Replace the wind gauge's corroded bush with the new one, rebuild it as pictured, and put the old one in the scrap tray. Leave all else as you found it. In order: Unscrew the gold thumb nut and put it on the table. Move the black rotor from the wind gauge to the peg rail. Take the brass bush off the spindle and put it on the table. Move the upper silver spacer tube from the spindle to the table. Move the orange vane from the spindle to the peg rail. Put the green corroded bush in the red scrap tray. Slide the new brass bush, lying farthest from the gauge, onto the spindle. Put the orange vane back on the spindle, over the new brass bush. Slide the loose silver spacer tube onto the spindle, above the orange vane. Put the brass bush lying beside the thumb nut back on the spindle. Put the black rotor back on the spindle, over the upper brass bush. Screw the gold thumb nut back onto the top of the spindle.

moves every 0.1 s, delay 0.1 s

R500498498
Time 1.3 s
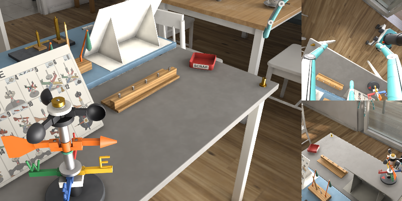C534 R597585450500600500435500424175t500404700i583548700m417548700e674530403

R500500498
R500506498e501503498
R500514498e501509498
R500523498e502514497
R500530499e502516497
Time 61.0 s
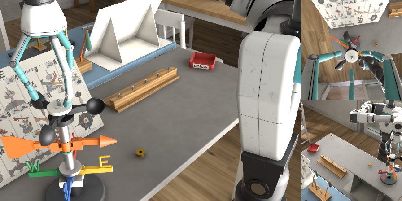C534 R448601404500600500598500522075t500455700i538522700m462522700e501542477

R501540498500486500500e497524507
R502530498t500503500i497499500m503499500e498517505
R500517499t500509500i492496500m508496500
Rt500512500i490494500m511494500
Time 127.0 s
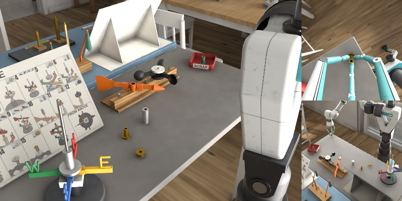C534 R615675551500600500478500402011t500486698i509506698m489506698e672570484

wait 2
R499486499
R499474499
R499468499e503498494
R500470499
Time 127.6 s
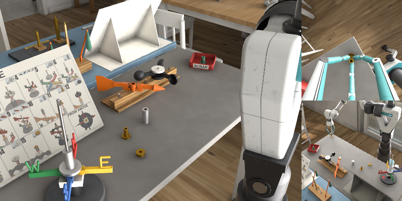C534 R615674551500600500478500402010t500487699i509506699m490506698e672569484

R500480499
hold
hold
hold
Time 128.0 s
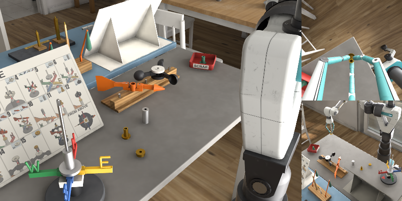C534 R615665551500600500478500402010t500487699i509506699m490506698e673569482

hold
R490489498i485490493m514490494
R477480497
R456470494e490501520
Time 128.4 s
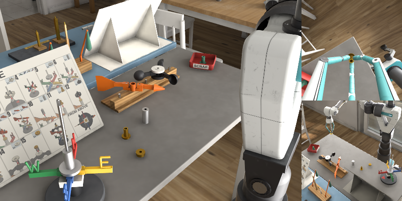C534 R614664551500600500478500402010t500487699i509506699m490506699e673569482

R438465491e483502532
R423463488e477505541
R416463485e470504548
R413465482e464504552
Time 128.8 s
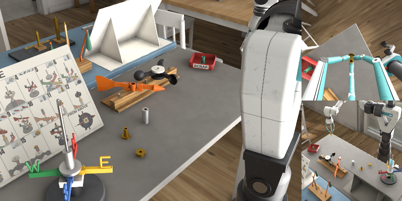C534 R596654548500600500478500402010t500487699i508506699m490506699e669569489

R413466479e458503554
R413466476e452503555
R413466473
R414466470
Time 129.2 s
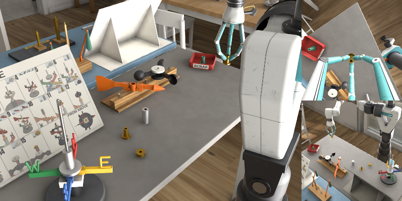C534 R570644542500600500478500402010t500487699i508506699m490506699e657570506

R415467467
R417467464
R418467461
R420468457
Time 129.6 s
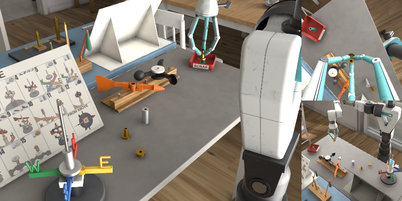C534 R544634532500600500478500402010t500487699i508506699m490506699e637570522

R421468454e419489533
R423468450e418487527
R425468447e414482520
R428468444e415482514
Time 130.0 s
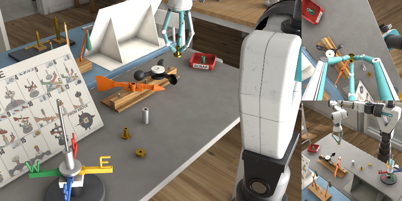C534 R520625519500600500478500402010t500487699i508506699m490506699e612567533

R430469441i486489494m515490493e414481507
R433469437e414479500
R436470434e414479493
R439471431e417477487
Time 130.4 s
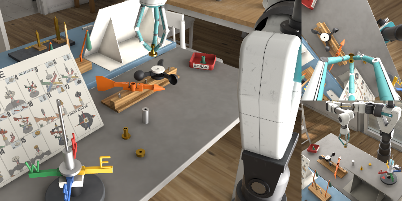C534 R498616501500600500478500402010t500487699i509505699m490506698e584561536

R441472429e419477481
R444472426e421477475
R447473423e423477469
R450474421e426477463
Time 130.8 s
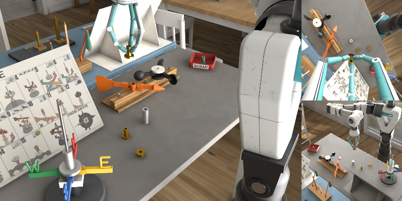C534 R482609483500600500478500402010t500487699i509505699m490506698e557553531

R453474419e430477458
R456475417e433479453
R459477415e437478448
R462479413e441480444
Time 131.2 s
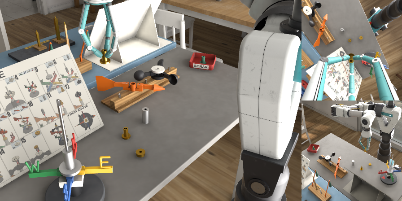C534 R467601459500600500478500402010t500487699i509505699m490506698e534546518

R465480412e445479439
R468481411
R471484411
R475488417
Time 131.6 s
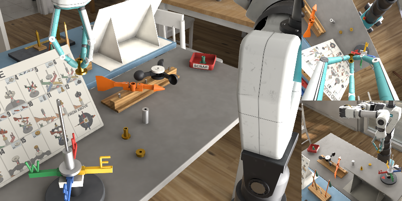C534 R455594429501600500478501402010t500487699i509505699m490506698e516539499

R480493427
R486499444
R491503461i486490493m514489493e486499471
R495506478
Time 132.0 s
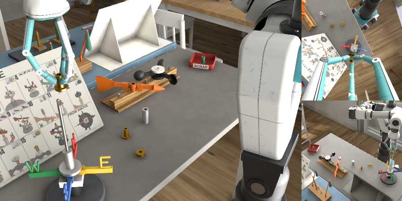C534 R449593407501600500478501402010t500487699i509505699m490506698e505536480

R498507489
hold
hold
hold
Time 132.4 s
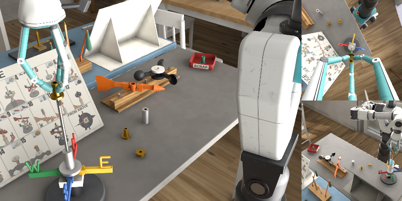C534 R448594404500600500478500402010t500487699i508505698m490505698e503536476

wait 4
R501500498
hold
hold
R501501498
R502502498
R502503498
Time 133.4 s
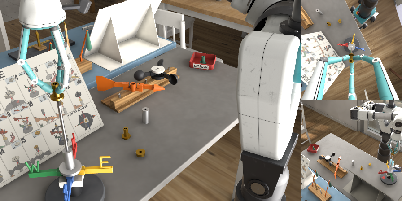C534 R448595404500600500478500402010t500487699i508505698m490505698e503536476

R501504499
R500505499m514488494
R500505499
hold
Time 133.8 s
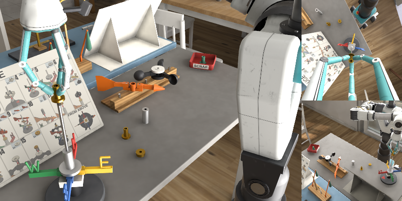C534 R448596403500600500478500402010t500487699i508505698m490505698e503537476

hold
hold
hold
R501512498
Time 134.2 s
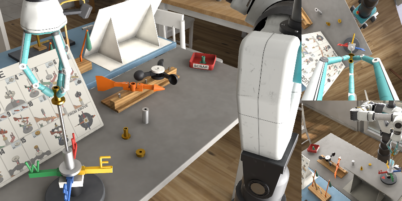C534 R448597403500600500478500402010t500486699i508505698m489505699e503538476

R501525498
R501544498
R500556499e495528508
R501565499e494533508
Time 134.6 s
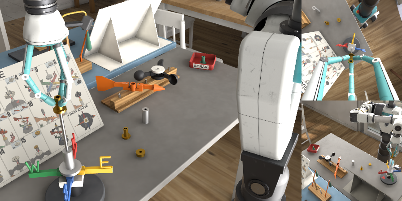C534 R448603403500600500478500402010t500486699i508505698m489505699e502541477

R501567499e494532506
R501560499
R501551499i488490494m515489493
R501536499
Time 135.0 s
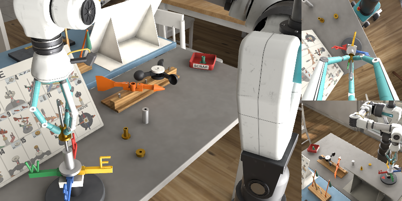C534 R448623403500600500478500402010t500487699i508505698m489505699e500550479

R501524499
R501513499
hold
hold
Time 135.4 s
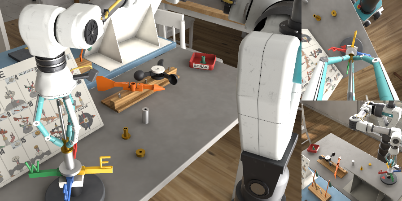C534 R448633403500600500478500402010t500487699i508505698m489505699e499556480

hold
R500500499
hold
Rt500509497i491492496m512492495
Rt500503499i497497499m504497499
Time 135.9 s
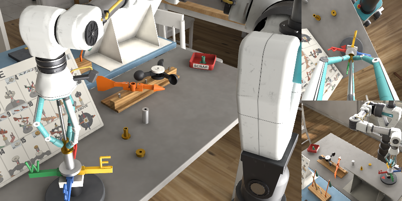C534 R448634403500600500478500402010t500487699i508505698m489505699e499556480

Rt500499500i501500500m499500500
Rt500499500i501501500m499501500
Rt500498500i501501500m498501500
Rt500498500i502501500m498501500
Rt500495500i506503500m495503500
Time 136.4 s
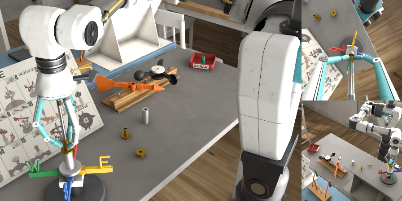C534 R448634403500600500478500402015t500484699i510506699m487506699e499556480

Rt500495500i508504500m494504500
hold
Ri504502500
Rt500499501i502501501
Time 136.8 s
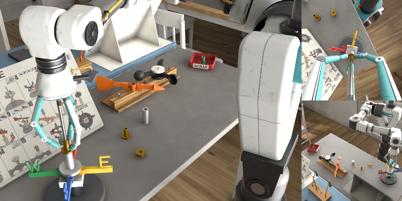C534 R448634403500600500478500402029t500479699i518510699m481510699e499556480

hold
Rm500501500
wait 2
R501486498
R501470498
R500446499
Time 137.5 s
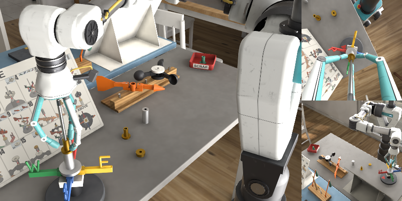C534 R448633403500600500478500402031t500478700i519511700m481511699e499556480

R500429499e506464496
R500418499e508459493
R501417499t500499500e509457491
R503429504
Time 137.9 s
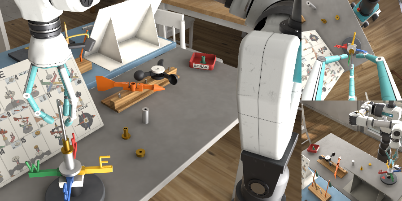C534 R448612404499600500478500402031t500478700i519511700m481511699e501547479

R506446513t500498500i502501500m498501501
R511470533
R516490554t500498500m498501500
R521508571i502501500m498501500e533512560
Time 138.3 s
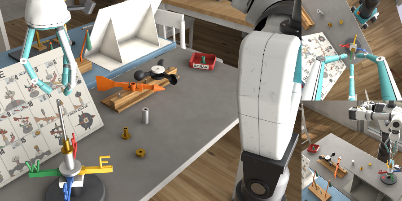C534 R449596407500600500478500402035t500476700i521512700m480512700e504537480

R524519580e539517565
R525527582t500498500i502501500m498501500e544521565
R525532582
R525536582t500497500i503502500m497502500
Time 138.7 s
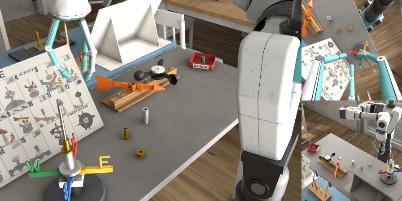C534 R456602433499600499478499402039t500474700i523513700m477513700e515541499

R524538581i501501500m498501500
R525540580t500496500i503502500m497502500e554532549
R524540580t500498500i501501500m499501500e555530543
R524541579t500497500i503502500m497502500e556529538
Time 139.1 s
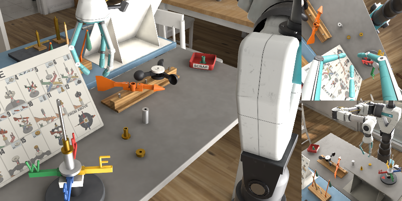C534 R463613459500600499478499402046t500470700i525515700m474515700e530551516

R524543579e556528533
R524544578
R523545578
R523546577
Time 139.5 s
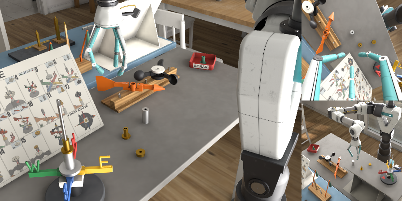C534 R469625480500600499478499402051t500468700i528516700m472516700e547559528

R523547577
R523548575
R522548572e540521509
R519544562
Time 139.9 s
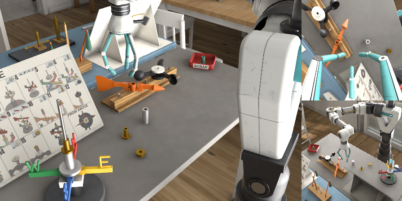C534 R476641507500600499478499402052t500468700i528516700m472516700e563568534

R516538550
R511530533
R507522519
R503515508
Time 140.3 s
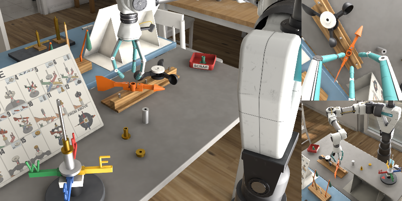C534 R481653523500600499478499402052t500468700i528516700m472516700e571573535

R501510502
hold
hold
hold
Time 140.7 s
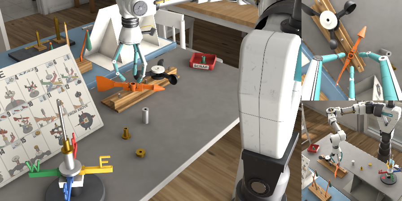C534 R481657524500600500478500402052t500468700i528516700m472516700e572575535

hold
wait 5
R500507498500498500500
R500516498500495500500
R500524498500494500500
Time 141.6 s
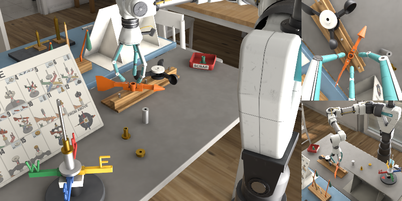C534 R481658524500600500479500402052t500468700i528516700m472516700e572575535

R501525499
R501521499
R501516499
hold
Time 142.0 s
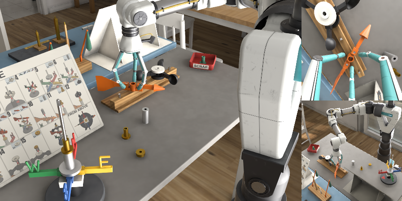C534 R481665524500600499484499401052t500468700i528516700m472516700e571578535

hold
R500501499
Rt500504500i497498500m503498500
Rt500509500i492495500m508495500
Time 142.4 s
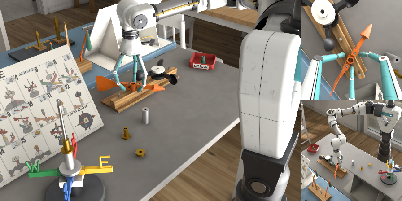C534 R481667524500600500484500401051t500468700i528516700m472516700e571579535

Rt500513500i489493500m511493500
Rt500513500i489493500m511493500
Rt500512500i489494500m511494500
Rt500505498i494497498m506497498
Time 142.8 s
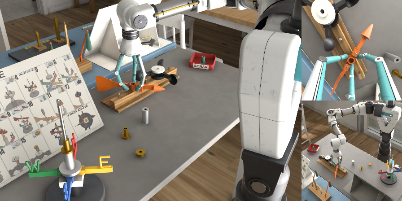C534 R481667524500600500484500401027t500480700i517510700m482510700e571579535

Rt500509496i490493495m510493495
Rt500514494i486489492m513490493
Ri488489494m510492495
Rt500509497i495492497m503496498
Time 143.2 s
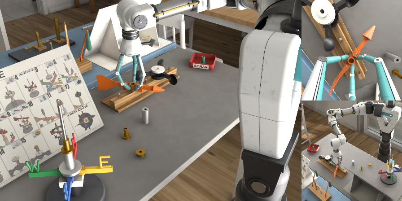C534 R481667524500600500484500401018t500482699i511510698m489508698e571580535

hold
Rm503495498
Ri495491497
hold
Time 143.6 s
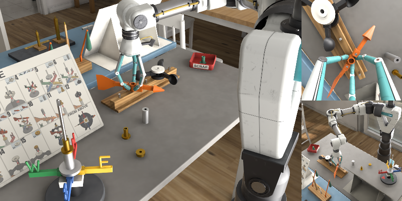C534 R481667524500600500484500401018t500482699i512510699m489509698e571580535

hold
hold
R501488498
R501479498t500510497i495490497m502495499e500491501
R500474498e500489501
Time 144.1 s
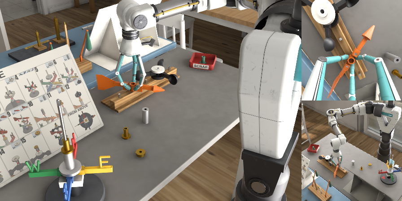C534 R481667524500600500484500401018t500482699i512509699m489508698e571579535

R500476498e501489501
R500484499t500512496i494489496m504494498
Rt500513495i492488495m505493497
Rt500515495i490487495m507491497
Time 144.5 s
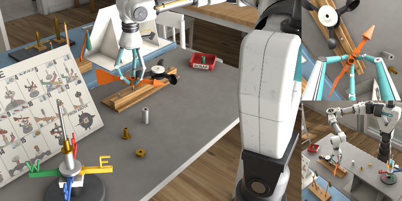C534 R481660524500600500484500401018t500482699i512509699m489508698e572576535

Rt500514495
Rt500513496i491486495
hold
Rm506492498
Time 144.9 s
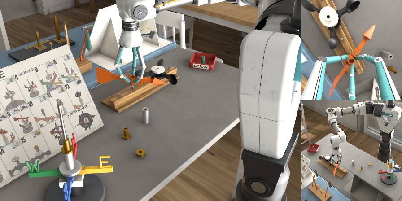C534 R481660524500600500484500401018t500482699i512509698m489508698e572576535

hold
R500492498
R500479498500499500500
R500462497
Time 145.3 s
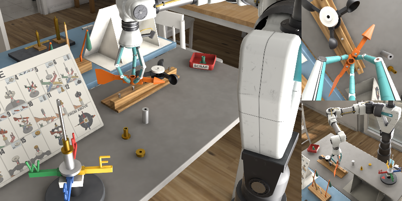C534 R481659524500600500484500401018t500481699i512508698m490507698e572576535

R500444496501498500500m504492497
R499430493500498500500e498472500
R498422490500497500500
R497418486500497500500
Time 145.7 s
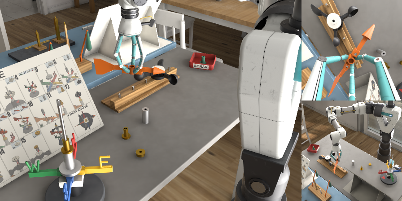C534 R481649524500600500485500401018t500481699i512508698m489507698e572571535

R496418482500497499500
R494419477500497499500i492486495
R492421471500496499500e482466493
R491424465e478465491
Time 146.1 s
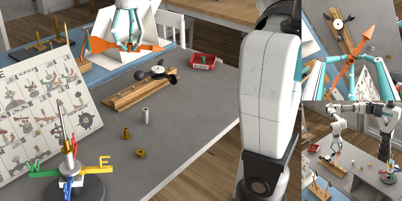C534 R479622519500600500488500401018t500481699i512508698m489507698e569561535

R489427459500496500500m503493498e475463488
R488432453500496500500e475455484
R485438447500496500500e474454481
R484444440500496500500e473451477
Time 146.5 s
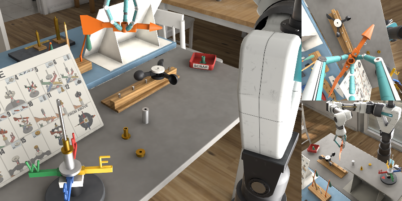C534 R476599508500600500492500400018t500481699i512508698m489507698e562549531

R483451434500496500500e471451473
R481459429500496499500e469457471
R480468426500496500500e464464469
R479476423500497500500
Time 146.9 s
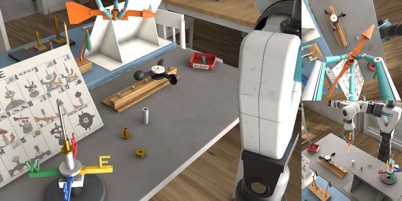C534 R471584489500600500497500400018t500481699i512508698m489507698e553534523

R478483421500496500500t501515495m502492498
R478490420
R478496419499496500500e457486463
R478502419499496500500e458488461
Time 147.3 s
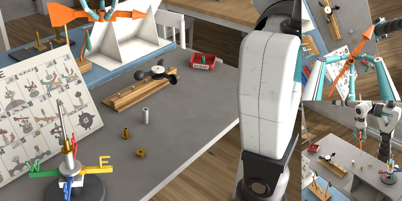C534 R465578466500600501500501400018t500481699i512508698m489507698e540526512

R479507419499496500500e459490459
R479511420
R479516421500497501500
R478520422500497501500
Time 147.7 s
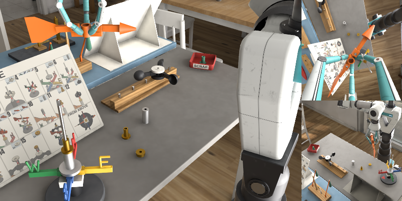C534 R458579442501600500504500400018t500481699i512508698m489507698e527522499

R479525423500496501500e460506453
R480527427e463508453
R483529434499497500500e469508457
R486527446e475510465
